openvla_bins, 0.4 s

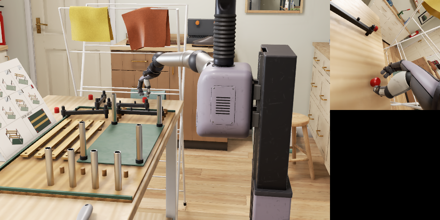R -97 -76 2156, 0 96 27, -65 -21 73, 32, tips 13 17 105, 20 61 105, 5 62 105, -8 33 55. Base. Camera 556, 0 -96 -27

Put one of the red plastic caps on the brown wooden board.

127 139 131 128 128 128 102 128 128 128 128 128 128 128 128 128 128 128 128 128 128 128
